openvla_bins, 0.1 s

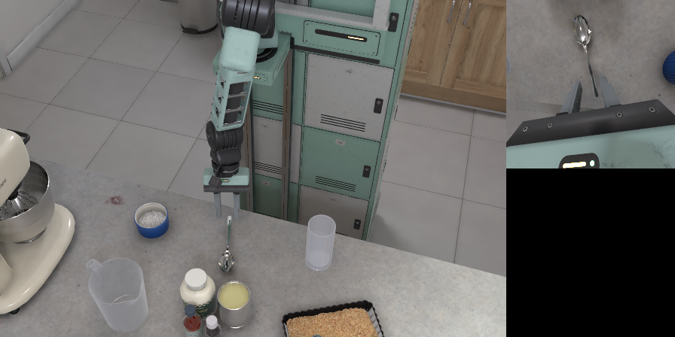R -65 114 1517, 1 89 46, -100 0 4, 34. Camera 1260, -2 -68 -73

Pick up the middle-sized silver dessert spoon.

128 130 129 128 128 128 79
